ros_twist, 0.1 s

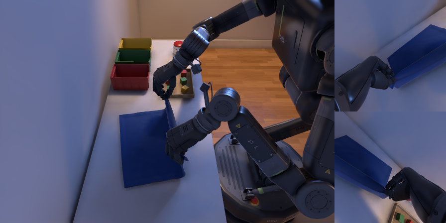R 494 3 105, 0 0 -100, 99 16 0, 1, tips 15 36 125, 21 52 126, 3 52 125, -12 47 122, -27 49 110. L 450 260 104, 0 0 -100, -99 -17 1, 0, tips 15 -37 125, 21 -53 126, 3 -52 125, -13 -47 122, -28 -49 109. Camera 489 680 689, 0 -71 -70, -100 0 1

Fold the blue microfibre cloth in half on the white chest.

right_twist: {linear: {x: 0.044, y: 0.009, z: 0.031}, angular: {x: 0.00, y: 0.00, z: 0.00}}
right_gripper: {position: 0.000}
right_thumb: {thumb_x: 0.000, thumb_y: 0.000, thumb_z: 0.000}
right_index: {index_x: 0.000, index_y: 0.000, index_z: 0.000}
right_middle: {middle_x: 0.000, middle_y: 0.000, middle_z: 0.000}
right_ring: {ring_x: 0.000, ring_y: 0.000, ring_z: 0.000}
right_little: {little_x: 0.000, little_y: 0.000, little_z: 0.000}
left_twist: {linear: {x: 0.038, y: 0.000, z: 0.027}, angular: {x: 0.00, y: 0.00, z: 0.00}}
left_gripper: {position: 0.000}
left_thumb: {thumb_x: 0.000, thumb_y: 0.000, thumb_z: 0.000}
left_index: {index_x: 0.000, index_y: 0.000, index_z: 0.000}
left_middle: {middle_x: 0.000, middle_y: 0.000, middle_z: 0.000}
left_ring: {ring_x: 0.000, ring_y: 0.000, ring_z: 0.000}
left_little: {little_x: 0.000, little_y: 0.000, little_z: 0.000}
